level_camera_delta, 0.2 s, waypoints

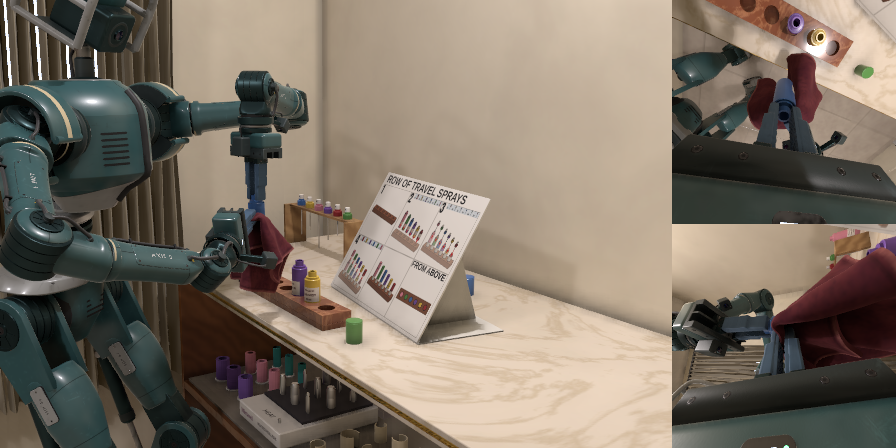R -168 278 1448, 24 -26 94, 8 97 25, 5. L -158 237 1483, -1 100 -2, 67 -1 -74, 15. Base. Camera 497, 0 20 98, 100 0 0

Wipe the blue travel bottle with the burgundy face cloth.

R500521501500500500495 L500478499500525500485
